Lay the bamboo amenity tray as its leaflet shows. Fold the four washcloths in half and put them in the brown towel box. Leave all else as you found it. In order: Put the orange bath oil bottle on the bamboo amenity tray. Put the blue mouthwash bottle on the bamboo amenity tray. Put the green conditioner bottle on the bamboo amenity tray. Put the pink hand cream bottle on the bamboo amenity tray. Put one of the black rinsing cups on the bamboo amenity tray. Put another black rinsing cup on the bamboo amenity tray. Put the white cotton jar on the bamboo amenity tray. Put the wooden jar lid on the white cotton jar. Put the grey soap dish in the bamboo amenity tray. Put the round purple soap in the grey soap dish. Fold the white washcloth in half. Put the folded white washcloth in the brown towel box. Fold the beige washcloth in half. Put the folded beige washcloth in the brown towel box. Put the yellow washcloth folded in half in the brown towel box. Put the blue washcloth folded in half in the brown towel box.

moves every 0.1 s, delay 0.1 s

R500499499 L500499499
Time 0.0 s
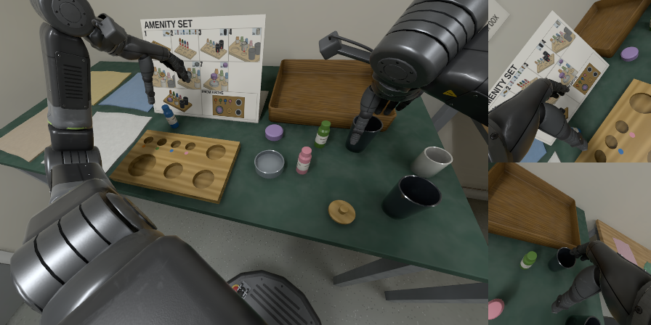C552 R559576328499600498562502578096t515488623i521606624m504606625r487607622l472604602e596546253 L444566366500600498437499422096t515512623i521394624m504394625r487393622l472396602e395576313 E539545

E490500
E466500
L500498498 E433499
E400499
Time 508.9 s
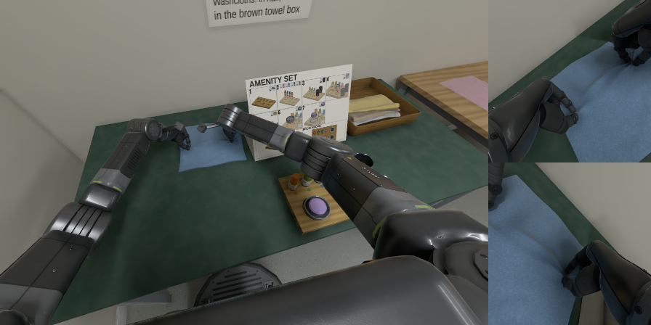C553 R488647393513599500477503597000t515534623i517553623m506545563r490543556l478542551e550589321 L443647383527596497494499400000t517465624i518450623m507455563r490457556l478458551e414602283 E488552

R501496500 L499495500
R501494500t502513496 L499493499i501510496
R500492499 L500492499
R500492498t502513496 L500492499
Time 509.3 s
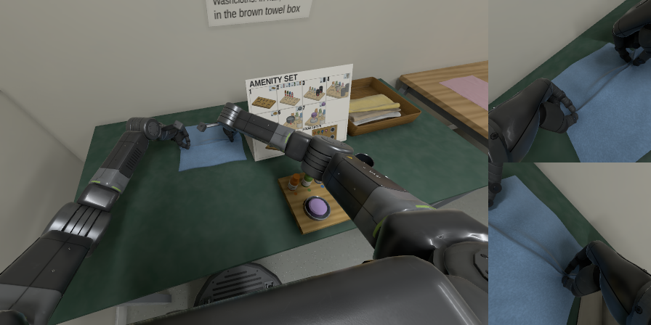C553 R489646392513599500477503597000t515535623i517553623m506545563r490543556l478542551e551589320 L442646382527596497494499400000t516463623i518449624m507455563r490457556l478458551e413601282 E488552

R500492498 L501492499
R501492498 L500492499
R501492499 L500492499
R500500499i502491497 L501499499t500502502i498496502m499501511r500503510l501503509
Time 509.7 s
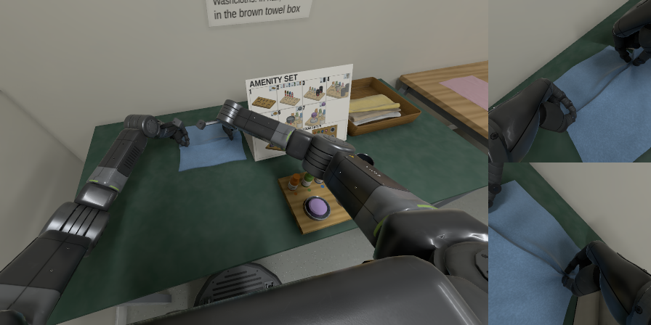C553 R488643392513599500477503597000t515535623i517553623m506545563r490543556l478542551e551588321 L442643382527596497494499400000t515460622i518450623m507455563r490457556l478458551e413601282 E488552

R500502499 Lt500500502i498498502
Rt502513496
Lt500496500i500502500m500500503
Ri501490496 Lt501497499
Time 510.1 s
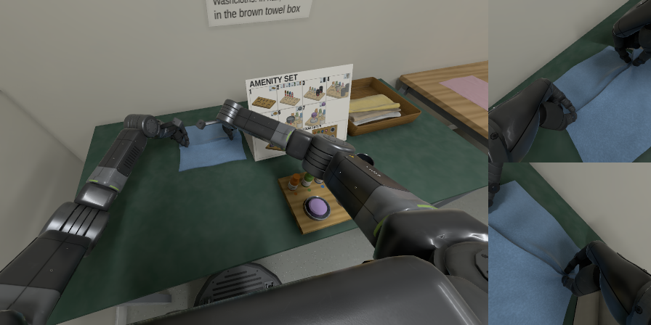C553 R488643392513599500477503597000t515536623i518553624m506545563r490543556l478542551e551588321 L442643382527596497494499400000t515461624i516447625m506456573r490460565l479461559e413601282 E488552

Rt502514495 Lt501493498i501506498m501500500l500499499
L499497499500497502500t501500499i500500499
L498495500500494504500t500514501i499485501
L498494501t500524500i498476500l500500501
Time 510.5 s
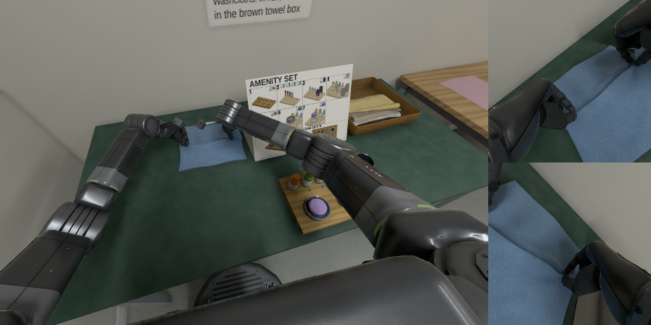C553 R488643392513599500477503597000t515536624i517553624m506545563r490543556l478542551e551588321 L442643382525597498497499400000t515460624i517448625m507456574r490460566l478461559e413601282 E488552

L499495502t500523500i499476500
L499497502
L500499501l501500500
L500502501i500498500
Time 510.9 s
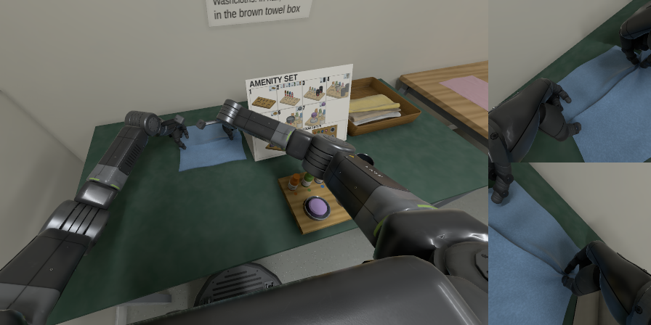C553 R488643392513599500477503597000t515536624i517553624m506545563r490543556l478542551e551588321 L441642384524597499500499400029t515484624i515423625m507456574r490460566l478461560e413600282 E488552

L501504500
L501505499
L501506499
L501504499
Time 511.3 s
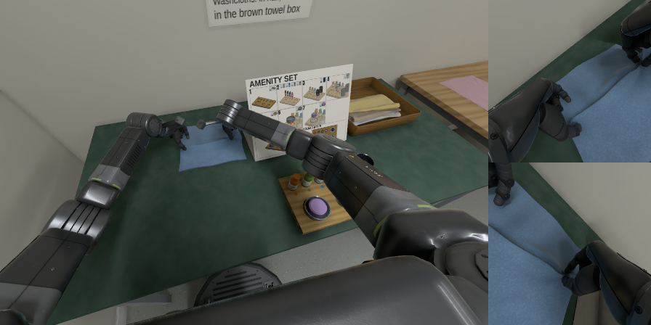C553 R488643392513599500477503597000t515536624i517553624m506545563r490543556l478542551e551588321 L441644384524597499499499400031t515485624i515422625m507456574r490460566l479461560e414600283 E488552

L501503499
hold
hold
hold
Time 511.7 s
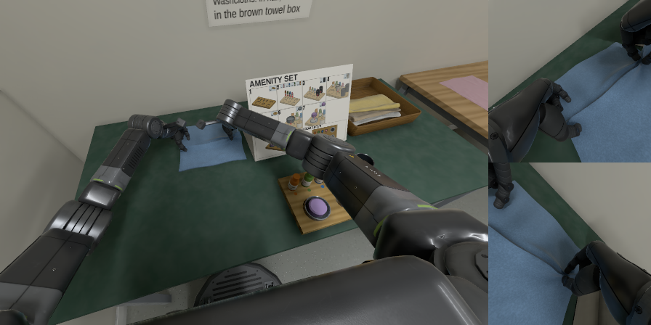C553 R488643392513599500477503597000t515536624i517553624m506545563r490543556l478542551e551588321 L441645384524597499499499400031t515485624i515422625m507456574r490460566l479461560e414601283 E488552

hold
L500500499
L501501499
L501503498
L502503499
L502503499
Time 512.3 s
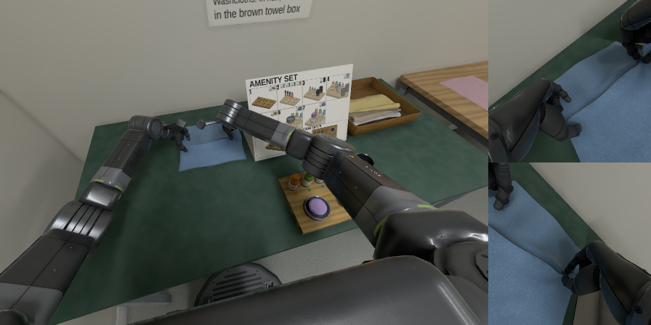C553 R488643392513599500477503597000t515536624i517553624m506545563r490543556l478542551e551588321 L442646384524597499499499400031t515485624i515422625m507456574r490460566l479461560e414601282 E488552

L502502499
L502503499
L502504499
hold
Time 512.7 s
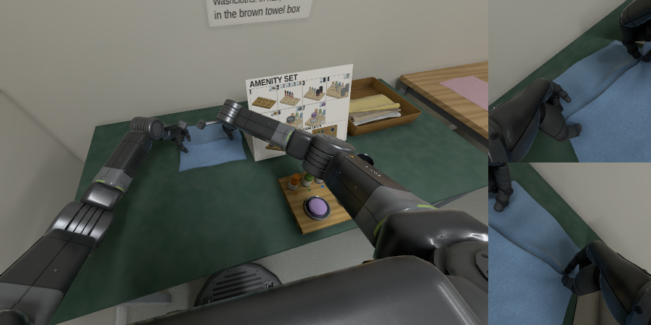C553 R488643392513599500477503597000t515536624i517553624m506545563r490543556l478542551e551588321 L442647384524597499500499400031t515485624i515422625m507456574r490460566l479461560e415601283 E488552

Li500499500
hold
Lt501499501
hold
Li500498501
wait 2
Lt501495500i500504500
Li500506500
hold
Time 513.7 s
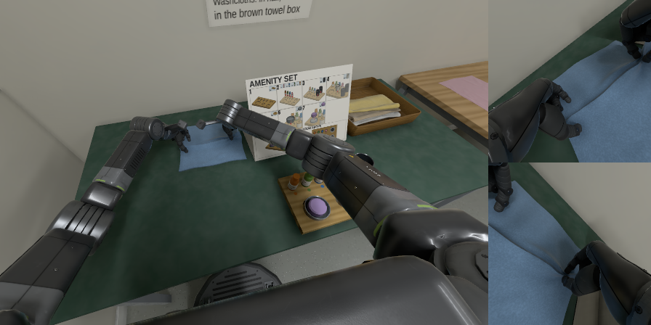C553 R488643392513599500477503597000t515536624i517553624m506545563r490543556l478542551e551588321 L442647384524597499499499400030t514485625i515424626m507456574r490460566l479461560e415601283 E488552

Lt500494500i500507500
L501503498t501498499i501507499
Li501508499
Li501508499
L501503498t501499500i500506500
Lt501498500i500502500
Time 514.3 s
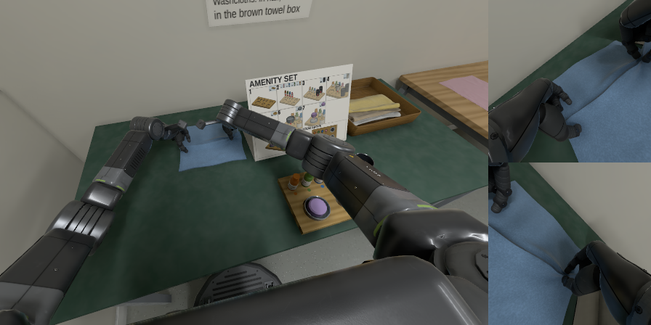C553 R488643392513599500477503597000t515536624i517553624m506545563r490543556l478542551e551588321 L442647384524597499499499400029t514486624i515428626m507456574r490460566l479461560e415601283 E488552

L501504498t501492500i501506499r500500499l500500499
Lt501487499i501511497m500500497r500500497l500500497
Lt501486499i501513497
Lm500500497r500500497
Lt502487498m500500497r500500497l501499498
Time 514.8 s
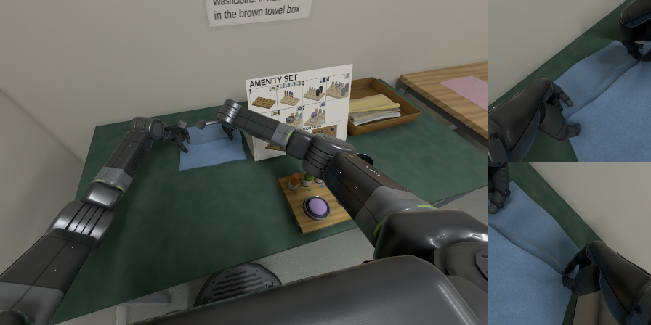C553 R488643392513599500477503597000t515536624i517553624m506545563r490543556l478542551e551588321 L442647384524597499499499400023t514484624i516436624m507456571r490460563l479461557e415601283 E488552

Lt501487498i500503499m500500497l501499498
L501503500t501487498i500503500m500500497r500500497l501499498
Lt501487498m500500497r500499497l500500498
Li501502500m500500497l500500498
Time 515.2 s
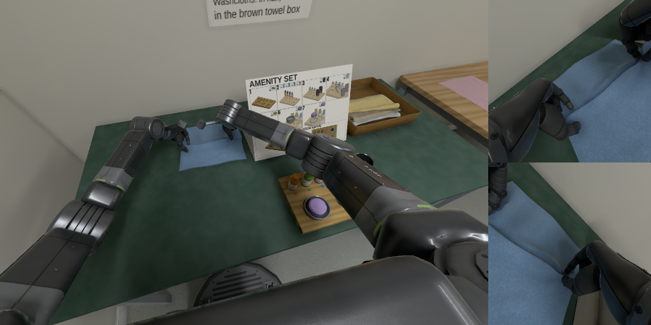C553 R488643392513599500477503597000t515536624i517553624m506545563r490543556l478542551e551588321 L442647384524597498499498400016t515480624i516442623m507456568r490460560l479460555e415601284 E488552

Lt501487498i501503499m500500497r500499497l500500498
Li500503499m499500497l500499498
Lm499499498r500499498l500499498
L501502500t501489498
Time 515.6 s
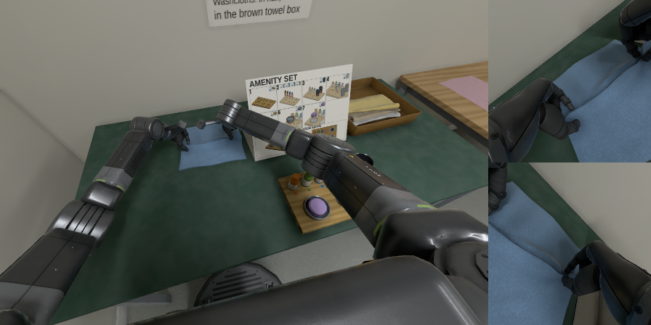C553 R488643392513599500477503597000t515536624i517553624m506545563r490543556l478542551e551588321 L442647384524597498499498400012t515477624i517445622m507456564r490459557l478459552e415601283 E488552

Lt500489498i500501500m500499499r500498499
hold
Li500502500
Lt500491499
Lt500490499i500503500
Lt501486497i501506498
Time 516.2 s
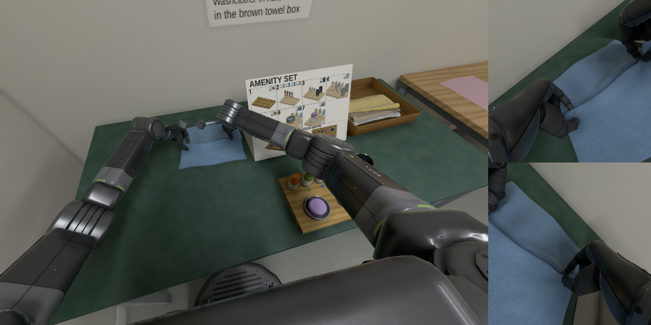C553 R488643392513599500477503597000t515536624i517553624m506545563r490543556l478542551e551588321 L442647384524597498499498400008t516473623i517446623m506455563r490457556l478459551e415601283 E488552

Lt501485497i501507498
L501501500t500485496i501507498
hold
Li501507498
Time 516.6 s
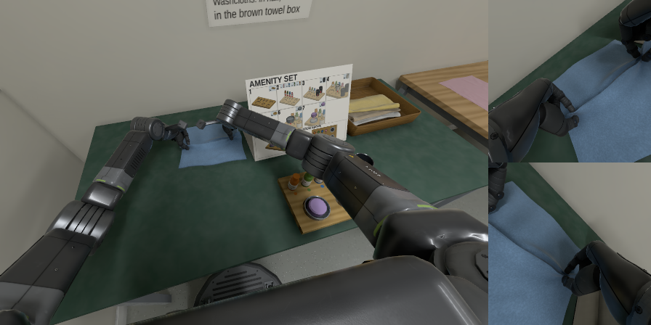C553 R488643392513599500477503597000t515536624i517553624m506545563r490543556l478542551e551588321 L442647384524597498499498400001t516469623i517449622m506455562r490457556l478459551e415601283 E488552

L500501499t500486496i501507497
Li501508497
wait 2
L500499497t500487496i501507497m500500501
L499496496500499500500t500496499i500496501m500500503r500502502l500501501
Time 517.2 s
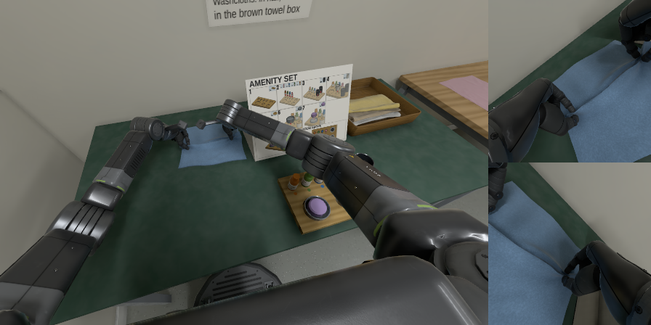C553 R488643392513599500477503597000t515536624i517553624m506545563r490543556l478542551e551588321 L442647384524597499499499400001t516468624i517450623m506455563r490457556l478459551e415601283 E488552

L498495496t499508500i498482502m500503506r500502506l501502506
L499494498499500500500t499514501i498476502m500501510l501502508
L499493500498500500500t499515501i498478501r500501505
L500492502497500500500i499489501m500499505
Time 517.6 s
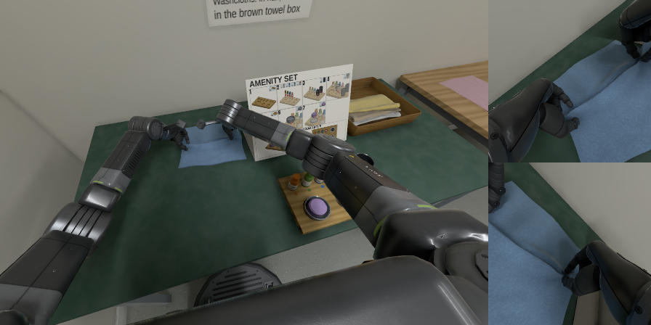C553 R488643392513599500477503597000t515536624i517553624m506545563r490543556l478542551e551588321 L442646383524597498500497400017t515476624i515431625m506457571r490459561l479461557e414602282 E488552

L500494502497500500500t500503500m500500502r500500502
L501496501498500500500r500500502l500500501
L501498501499500500500r500500502
L501500501r500500502
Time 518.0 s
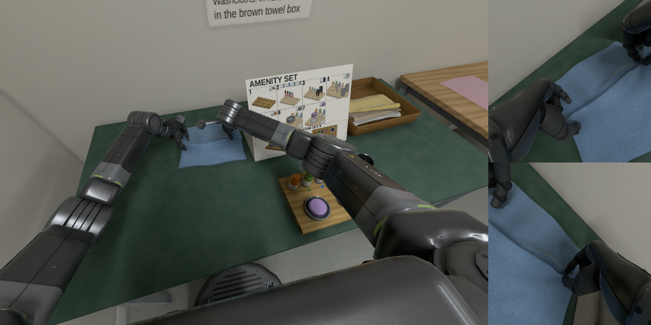C553 R488643392513599500477503597000t515536624i517553624m506545563r490543556l478542551e551588321 L441644384524597494500494400027t515482624i515424626m506457574r490459564l479461560e415599284 E488552

L501501500
L501502499r500500501
hold
hold
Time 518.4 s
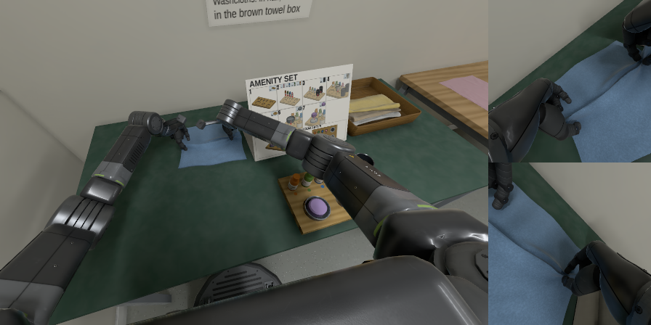C553 R488643392513599500477503597000t515536624i517553624m506545563r490543556l478542551e551588321 L442645384524597494500494400027t515482624i515424626m506457574r490460566l479461560e415599285 E488552

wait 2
L501500499
L501502499
L501503499
L501503499
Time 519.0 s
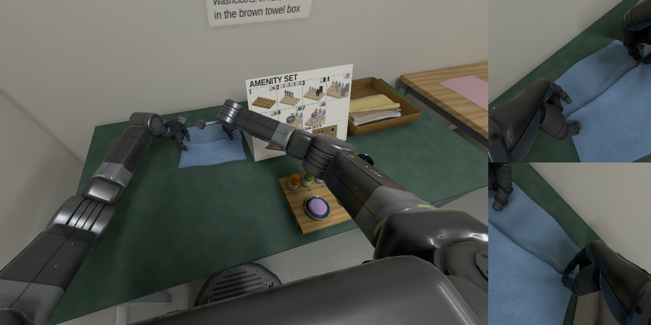C553 R488643392513599500477503597000t515536624i517553624m506545563r490543556l478542551e551588321 L442646384524597494500494400027t515482624i515424626m506457574r490460566l479461560e416599285 E488552

L502503499
L502503499i500500499
L502504498
hold
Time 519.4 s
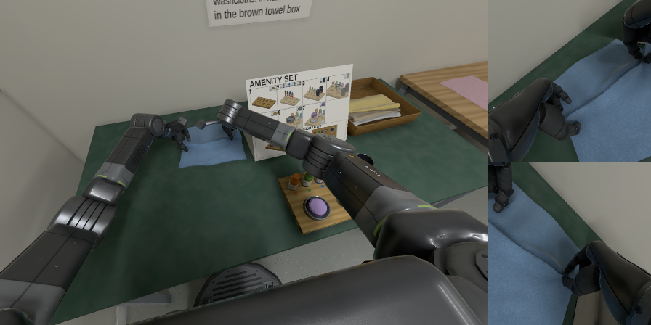C553 R488643392513599500477503597000t515536624i517553624m506545563r490543556l478542551e551588321 L442647384524597495500494400026t515482624i515425625m506457574r490460566l479461560e416599285 E488552

hold
hold
Li501500501
L502503498
hold
L502504498
Li501499500
hold
hold
Lt500495500i500503500
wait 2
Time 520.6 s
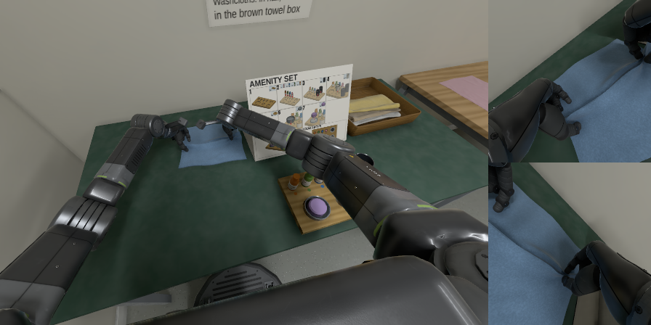C553 R488643392513599500477503597000t515536624i517553624m506545563r490543556l478542551e551588321 L442647385524597495501495400026t515482624i515425625m506457574r490460566l479461560e416600285 E488552

L502503497t500496500i500504500
Lt500496500
Lt500496500
Lt500496500
Lt500495500i501504500
L502504497
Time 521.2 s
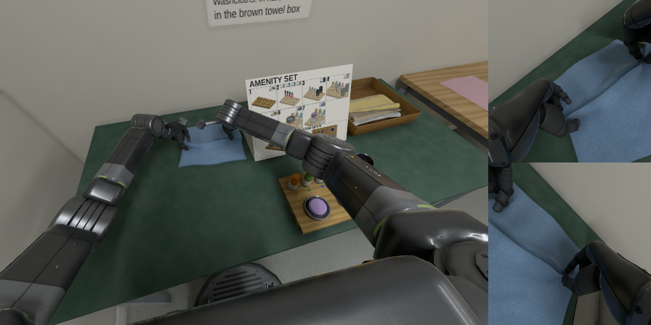C553 R488643392513599500477503597000t515536624i517553624m506545563r490543556l478542551e551588321 L442647385524597495500495400019t515476625i514426625m506457574r490460566l479461560e416600285 E488552

Lt500495500i501500501
Lt500495500i501500500
Lt499495500
Lt499495500
Lt499494499i501500500
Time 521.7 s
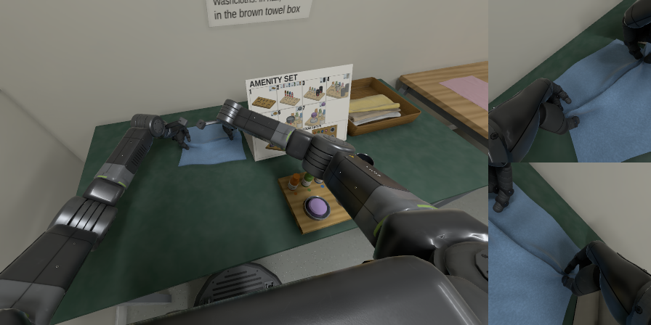C553 R488643392513599500477503597000t515536624i517553624m506545563r490543556l478542551e551588321 L442647385524597495501495400015t516470625i515425625m506457574r490460566l479461560e416600285 E488552

L502503498t499493499i500499500
Lt499492499
hold
Lt500494499
Lt500493499
hold
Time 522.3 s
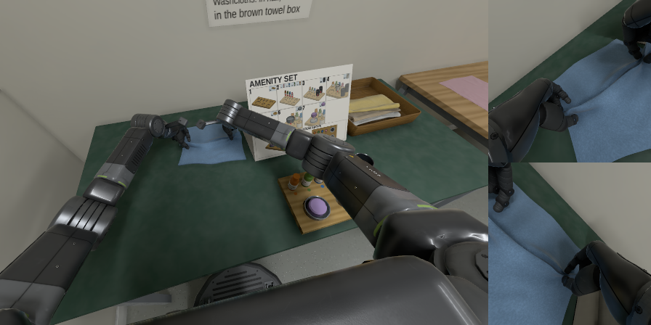C553 R488643392513599500477503597000t515536624i517553624m506545563r490543556l478542551e551588321 L442647385524597495500495400011t515466625i514424625m506457574r490460566l479461560e416600285 E488552

hold
Lt500494499
Lt500494499
Lt500494499
Lt500493499
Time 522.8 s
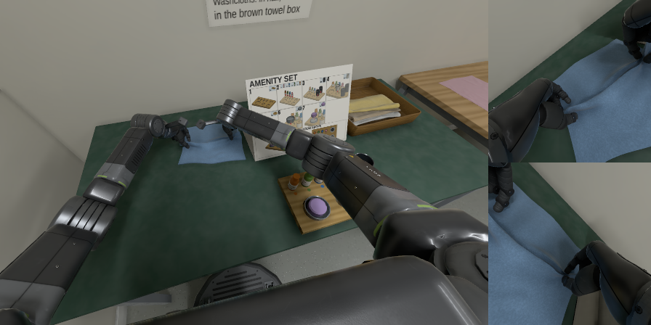C553 R488643392513599500477503597000t515536624i517553624m506545563r490543556l478542551e551588321 L442647385524597495500495400007t515462625i514424625m506457574r490460566l479461560e416600285 E488552

L501502498t500493499
Lt500495499
Lt500493497i501505500m500500499r500500499l500500499
Lt501489495i502511499m500500497r500500497l501500497
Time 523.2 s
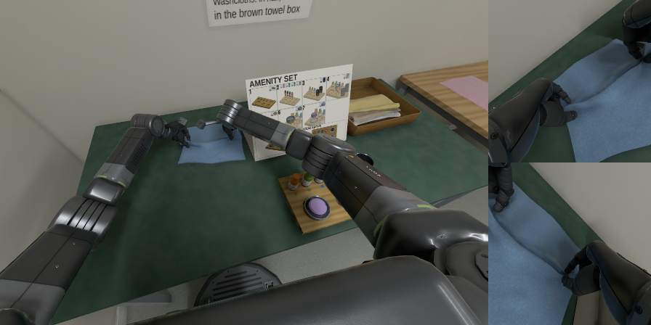C553 R488643392513599500477503597000t515536624i517553624m506545563r490543556l478542551e551588321 L442647384524597495500494400003t516458625i514424625m506457574r490460566l479461560e416600285 E488552

L501501498t501485493i502516497
Lm500500497r500500497
Lt500491497m500500497r500500497l501500497
Lt500492497m500500497
